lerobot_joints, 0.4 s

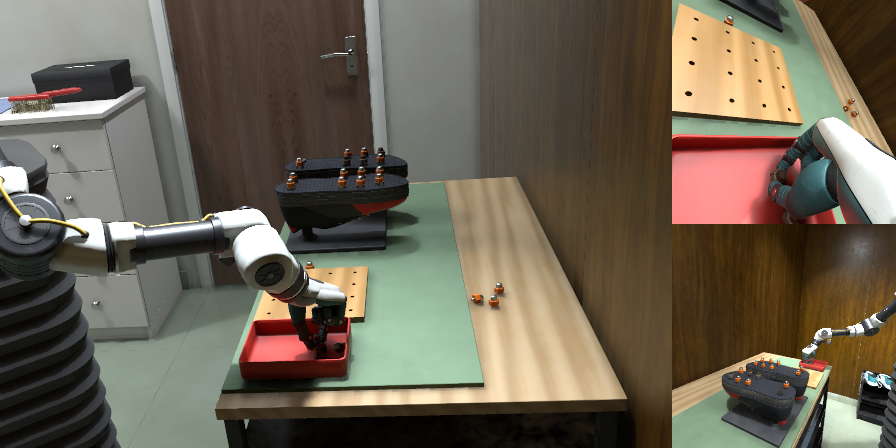R joints 3 42 76 63 -50 -35, 427 -490 831, 0 0 -100, 96 28 0, 5, tips 16 33 124, 16 60 125, 6 45 62, -10 42 56, -22 42 51. Torso joints 460. Base. Camera -39 -1356 1439, 48 79 -38, 83 -55 -9
{"j1.pos": 3.1, "j2.pos": 42.3, "j3.pos": 75.9, "j4.pos": 62.6, "j5.pos": -50.2, "j6.pos": -34.5, "grip.pos": 5, "thumb_x.pos": 15.9, "thumb_y.pos": 32.7, "thumb_z.pos": 124.0, "index_x.pos": 15.5, "index_y.pos": 60.3, "index_z.pos": 125.2, "middle_x.pos": 6.2, "middle_y.pos": 44.7, "middle_z.pos": 62.2, "ring_x.pos": -9.9, "ring_y.pos": 42.5, "ring_z.pos": 55.9, "little_x.pos": -21.7, "little_y.pos": 41.6, "little_z.pos": 51.3, "t1.pos": 460.2, "forward.pos": 0.0, "left.pos": 0.0, "turn_left.pos": 0.0}

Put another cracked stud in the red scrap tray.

{"j1.pos": 2.9, "j2.pos": 42.6, "j3.pos": 76.4, "j4.pos": 62.6, "j5.pos": -50.3, "j6.pos": -34.1, "grip.pos": 7, "thumb_x.pos": 15.6, "thumb_y.pos": 30.5, "thumb_z.pos": 124.0, "index_x.pos": 15.0, "index_y.pos": 62.6, "index_z.pos": 125.3, "middle_x.pos": 6.1, "middle_y.pos": 44.8, "middle_z.pos": 63.2, "ring_x.pos": -10.4, "ring_y.pos": 42.0, "ring_z.pos": 56.4, "little_x.pos": -21.3, "little_y.pos": 41.6, "little_z.pos": 51.3, "t1.pos": 460.2, "forward.pos": -0.1, "left.pos": 0.0, "turn_left.pos": 0.0}
